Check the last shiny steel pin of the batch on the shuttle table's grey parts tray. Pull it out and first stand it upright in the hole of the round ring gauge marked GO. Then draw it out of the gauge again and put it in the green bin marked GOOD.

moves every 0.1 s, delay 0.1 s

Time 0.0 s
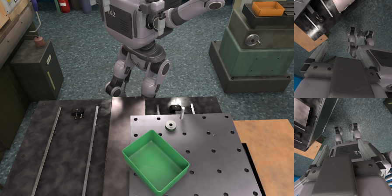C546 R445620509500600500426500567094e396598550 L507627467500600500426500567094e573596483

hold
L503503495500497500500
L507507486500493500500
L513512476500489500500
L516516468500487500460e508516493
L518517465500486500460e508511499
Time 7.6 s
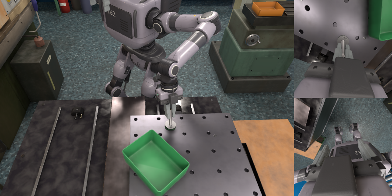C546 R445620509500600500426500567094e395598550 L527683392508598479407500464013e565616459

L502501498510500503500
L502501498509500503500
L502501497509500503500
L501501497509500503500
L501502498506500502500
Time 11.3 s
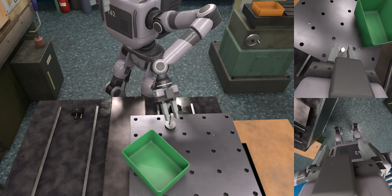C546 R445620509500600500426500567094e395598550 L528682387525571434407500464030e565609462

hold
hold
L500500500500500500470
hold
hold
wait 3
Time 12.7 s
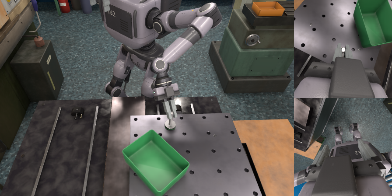C546 R445620509500600500426500567094e395598550 L528678387525570434407500464013e565607464

L500480500
L500478500
L500485501
hold
hold
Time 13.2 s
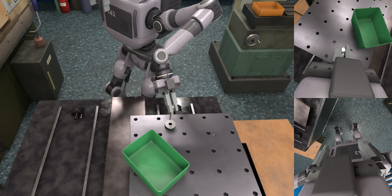C546 R445620509500600500426500567094e395598550 L529670387525570434407500464012e566603467

hold
L495493487500503500500
L489485472500507500500
L485482462500510500500
L482482456500511500500
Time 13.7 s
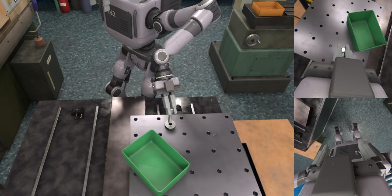C546 R445620509500600500426500567094e395598550 L525665377519571432404500473012e562604463

L480484453499511500500
L479487451499512500500
L480493451499511500500
L480497451499510500500
L483501458499508500500
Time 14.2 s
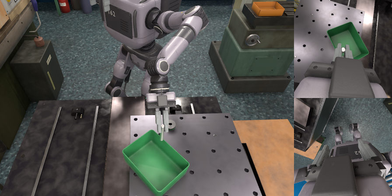C546 R445620509500600500426500567094e395598550 L514660350506571430400500492012e545609451

L486502468499505500500
L492501483
hold
hold
hold
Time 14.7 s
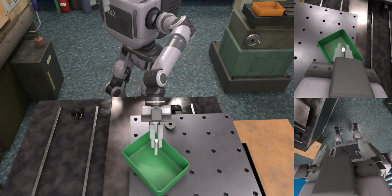C546 R445620509500600500426500567094e395598550 L510660342503570429400500497012e537614447

L500512499
L500524499
L500533500500501500500
L500536501
L501531501
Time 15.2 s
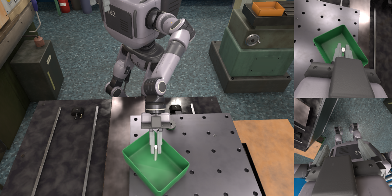C546 R445620509500600500426500567094e395598550 L510674341502570429400500497012e537618445

L500523500
L500514500
L500508500
hold
hold
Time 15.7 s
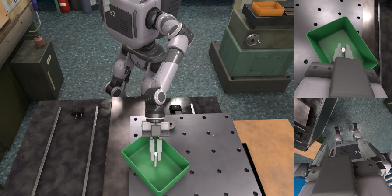C546 R445620509500600500426500567094e395598550 L510681341502570429400500497012e536620444

hold
L500502500501500500515
hold
hold
hold
hold
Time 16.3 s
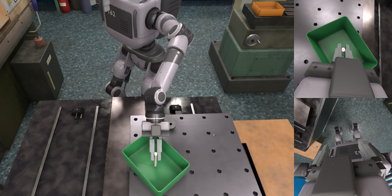C546 R445620509500600500426500567094e395598550 L510681341502570429400500497015e535621444

hold
L500491503
L499477509
L499465517e518479512
L500459525
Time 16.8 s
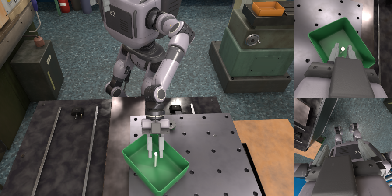C546 R445620509500600500426500567094e396598550 L510675344502570429400500498027e540615447

L501461527
L500467526
L500478519500499500500
L500491508
L500499501
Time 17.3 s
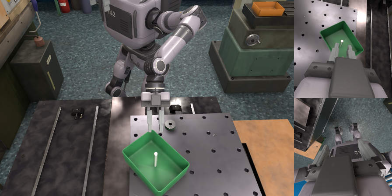C546 R445620509500600500426500567094e396598550 L510658356502570429400500497027e549606454

hold
hold
hold
L500500500
hold
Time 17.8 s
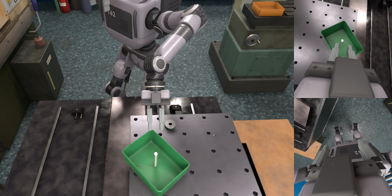C546 R445620509500600500426500567094e396598550 L510658356502570429400500497027e548606454

hold
hold
hold
hold
hold
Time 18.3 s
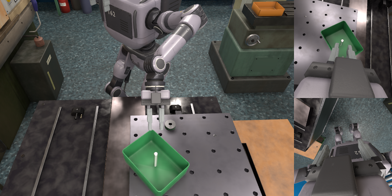C546 R445620509500600500426500567094e396598550 L510658356502570429400500497027e548606454

done
